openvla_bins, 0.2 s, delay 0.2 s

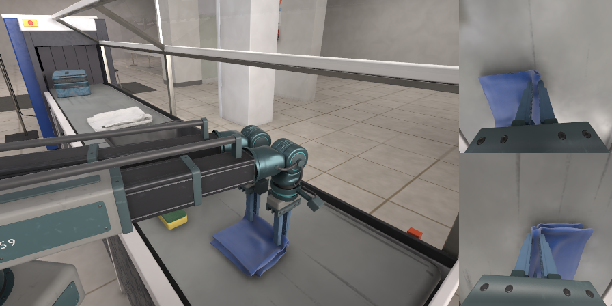R 133 221 674, 1 90 43, -80 27 -54, 13. L 68 183 757, 2 91 42, 79 -27 54, 10. Camera 529, -1 -91 -42

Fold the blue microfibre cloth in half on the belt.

128 113 121 128 128 128 28 128 113 121 128 128 128 23
